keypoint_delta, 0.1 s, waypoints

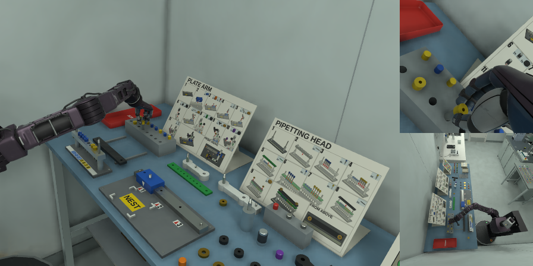R -203 698 1449, 0 100 0, 67 0 74, 10, tips 13 27 104, 20 50 105, 5 50 106, -8 34 52, -17 33 47. Base. Camera 800, 3 45 89, 100 -7 0

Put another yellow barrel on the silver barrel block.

R500480500507501508494501493t501507498i499497499m500498499r500500499l500500499 B500500501
